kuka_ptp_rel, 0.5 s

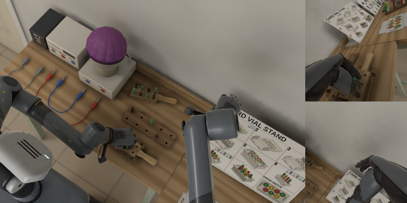R joints 7 126 17 118 110 -61 39, 520 -312 467, 0 0 -100, 100 0 0, 96, tips 17 -13 122, 29 106 123, 6 107 125, -18 107 121. L joints 44 40 -85 122 9 -59 65, 404 -79 56, 4 -6 -100, -74 66 -7, 2, tips 17 -37 123, 24 -56 125, 6 -54 124, -14 -42 57. Torso joints 707. Camera 34 -280 1439, 39 14 -91, 53 -85 9

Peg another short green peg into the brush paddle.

L: PTP_REL {A1 -1.26, A2 0.74, A3 0.26, A4 -0.32, A5 -1.24, A6 2.38, A7 0.42}
L: GRIP(0.0)
